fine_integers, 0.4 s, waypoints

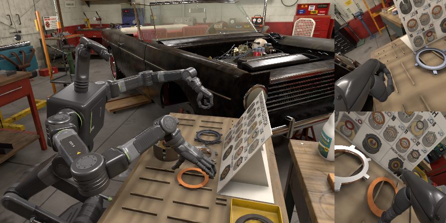R 588 -235 49, 1 -2 -100, 99 -16 1, 96, tips 15 -29 113, 21 125 111, 4 126 112, -12 123 111, -29 120 89. L 649 279 94, -4 -24 -97, -99 16 0, 0, tips 17 -41 106, 20 -50 107, 7 -44 68, -10 -42 60, -22 -41 54. Base. Camera 589 -1014 642, -11 91 -40, 99 11 -3
58761,-23504,4894,23747,20274,-69,9600,1488,-2916,11286,2100,12503,11141,397,12595,11215,-1248,12308,11087,-2906,12014,8924,64905,27899,9402,19076,-22514,2353,0,1729,-4109,10586,1977,-4962,10702,686,-4442,6767,-969,-4156,6014,-2151,-4060,5431,0,0,0

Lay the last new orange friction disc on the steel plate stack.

58877,-23367,3698,23744,20273,-65,9600,1497,-2736,11385,2100,11987,11497,396,12079,11579,-1248,11999,11348,-2839,11654,9282,64904,27898,9430,19027,-22434,2413,0,1813,-4348,10466,1997,-4815,10632,685,-4407,6711,-973,-4152,5951,-2120,-4063,5360,-32,0,-1
